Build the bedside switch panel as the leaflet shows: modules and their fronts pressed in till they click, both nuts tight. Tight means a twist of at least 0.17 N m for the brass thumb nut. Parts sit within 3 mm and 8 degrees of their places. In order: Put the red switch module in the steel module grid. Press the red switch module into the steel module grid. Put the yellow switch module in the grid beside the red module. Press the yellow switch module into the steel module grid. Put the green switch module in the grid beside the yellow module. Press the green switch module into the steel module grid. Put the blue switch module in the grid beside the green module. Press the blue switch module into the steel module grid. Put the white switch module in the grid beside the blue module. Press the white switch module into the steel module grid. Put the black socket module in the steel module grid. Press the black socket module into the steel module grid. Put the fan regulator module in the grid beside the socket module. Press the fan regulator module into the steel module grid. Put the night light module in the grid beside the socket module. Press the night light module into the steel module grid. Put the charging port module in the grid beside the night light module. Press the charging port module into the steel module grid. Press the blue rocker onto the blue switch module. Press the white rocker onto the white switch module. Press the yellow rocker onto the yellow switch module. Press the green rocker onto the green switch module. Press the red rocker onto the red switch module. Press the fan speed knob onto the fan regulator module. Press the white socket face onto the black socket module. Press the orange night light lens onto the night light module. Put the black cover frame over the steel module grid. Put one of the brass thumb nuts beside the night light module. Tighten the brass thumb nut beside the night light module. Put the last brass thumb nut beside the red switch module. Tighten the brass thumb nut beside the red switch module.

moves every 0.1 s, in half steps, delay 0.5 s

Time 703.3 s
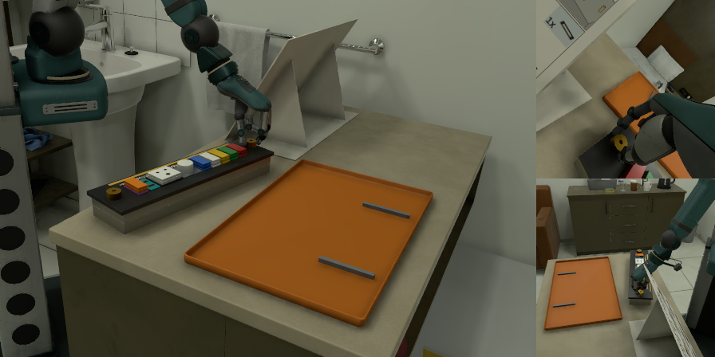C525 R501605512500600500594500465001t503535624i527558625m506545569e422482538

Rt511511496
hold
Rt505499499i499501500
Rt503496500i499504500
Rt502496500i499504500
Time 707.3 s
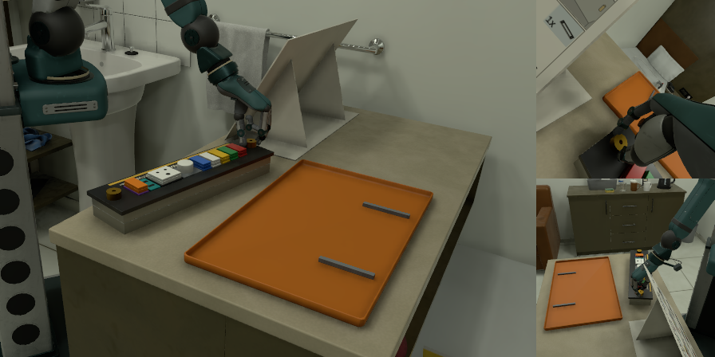C525 R501605512500600500594500466002t504535624i527559625m506545569e422482538

Ri499489497
Rt504499500i499502500
Rt503496500i499505500
Rt500496500
Rt494497500i504502500
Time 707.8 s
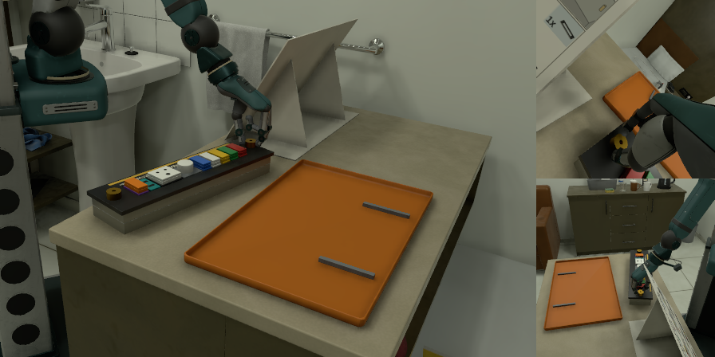C525 R501605512500600500594500466009t512530624i517563625m506545569e422482538

Rt488501500i511498500
Rt485506500i514494500
Rt489508499i511493499
Rt496509499i503492499
Rt505511499i497490498
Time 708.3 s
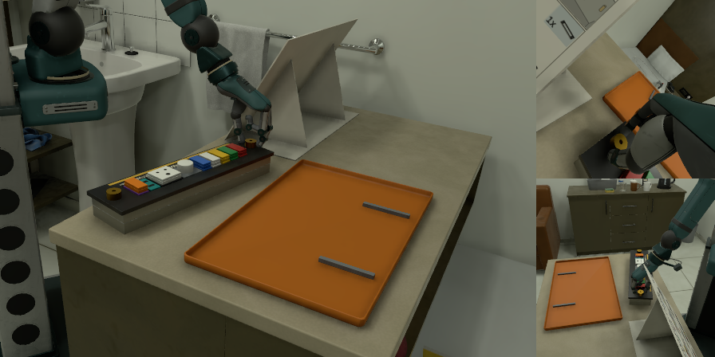C525 R501605512500600500594500466015t516526624i515567625m506545569e422482538

Rt509512499i494489497
Rt510507500i494492498
hold
Rt510506499i495492497
Rt511507498i495492496
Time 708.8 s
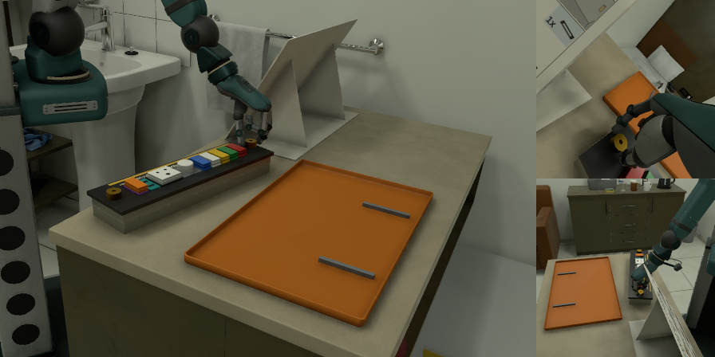C525 R501605512500600500594500466002t500534624i530559624m506545569e422482538

Rt512507497i494492496
Rt512508497i493492496
Rt512510496i494491496
Rt511511496i496490496
hold
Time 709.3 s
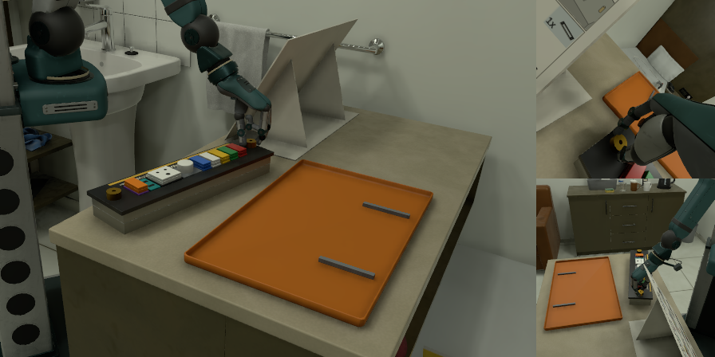C525 R501605512500600500594500466003t504534625i526559625m506545569e422482538

Rt504500500i498501500
Rt502497500i498504500
Rt502496500i499505500
Rt497497500i502503500
Rt490500500i508500500
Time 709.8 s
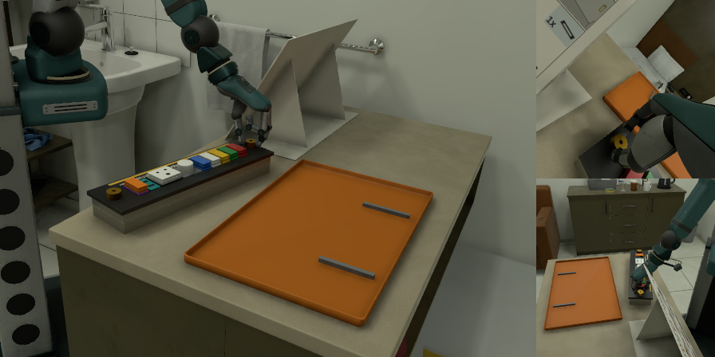C525 R501605512500600500594500466009t512530624i517563625m506545569e422482538

Rt485504500i513495500
Rt486507500i513493500
Rt493508500i507492500
Rt502510499i499491498
Rt509512499i494489497
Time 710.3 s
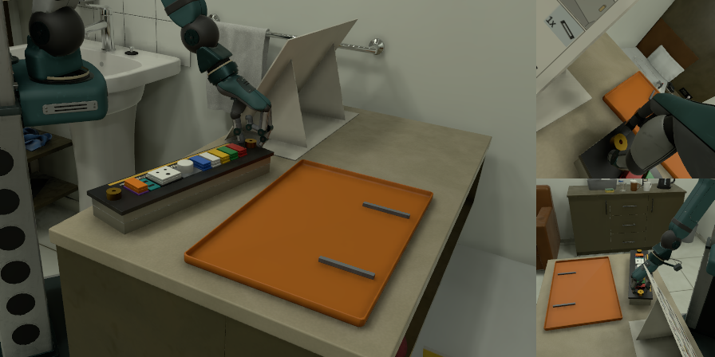C525 R501605512500600500594500466016t514526624i517568625m506545569e422482538

Rt509511498i493489496
Rt510506499i495492497
Ri495492497
Rt511506499i495492497
Rt511507498i494492497
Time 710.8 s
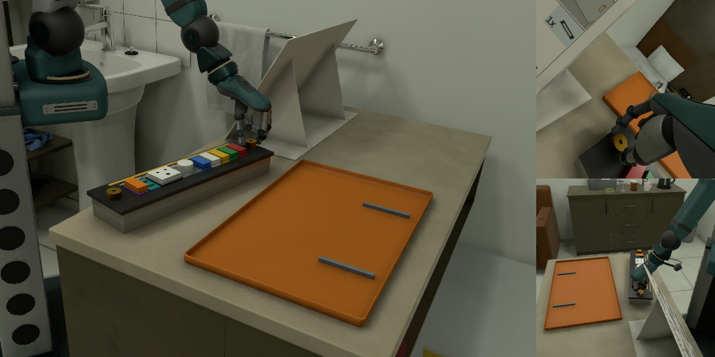C525 R501605512500600500594500466001t501536624i529558624m506545569e422482538

Rt512508497i494492496
Rt512509497i494491496
Rt512511496i495490496
hold
Rt509513496i500489497
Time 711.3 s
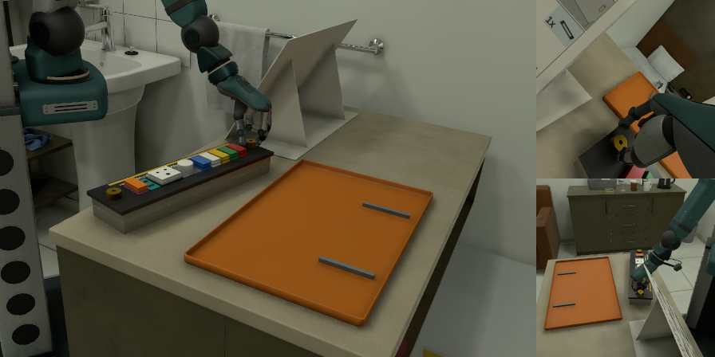C525 R501605512500600500594500466003t504534624i525559625m506545569e422482538

Rt504498500i500502500
Rt503495500i500505500
Rt500496500
Rt494499500i506501500
Rt487503500i511497500
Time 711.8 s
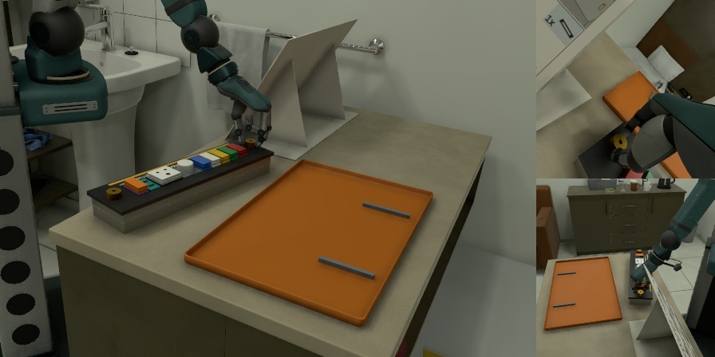C525 R501605512500600500594500465009t513530624i515563625m506545569e422482538

Rt485507500i514494500
Rt490508500i510493500
Rt498509500i502492499
Rt506511499i495489497
Rt509511498i493488496
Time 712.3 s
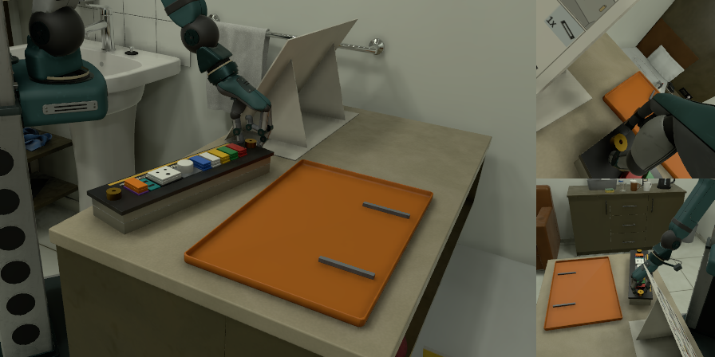C525 R501605512500600500594500466015t512526624i519568625m506545569e422482538

Rt510507499i494491497
Rt510506499i495492497
Rt510506499i495492497
Rt511507498i495492497
Rt511508497i494492496
